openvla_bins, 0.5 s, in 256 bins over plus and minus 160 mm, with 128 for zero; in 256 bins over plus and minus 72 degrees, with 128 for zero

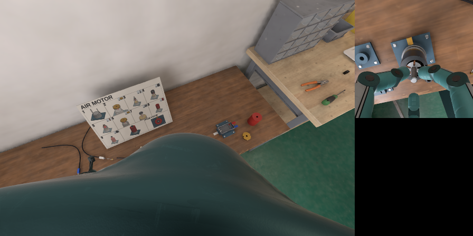R -338 302 685, 0 44 90, 94 31 -15, 32, tips 0 -16 152, 14 8 152, -35 20 152. Base. Camera 868, 0 -44 -90

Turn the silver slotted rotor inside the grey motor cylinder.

109 136 96 127 126 124 61 128 128 128 128 128 128 127 129 128 128 128 128
